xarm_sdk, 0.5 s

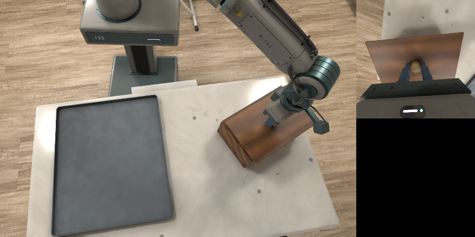R 508 500 122, 0 0 -100, 55 -84 0, 27. Camera 781 224 772, -38 0 -92, -2 100 1
arm.set_servo_cartesian([507.9, 500.2, 122.1, -179.9, 0.0, 33.2])
arm.set_gripper_position(207)

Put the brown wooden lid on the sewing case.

arm.set_servo_cartesian([501.4, 496.2, 122.0, -179.9, 0.0, 33.2])
arm.set_gripper_position(0)
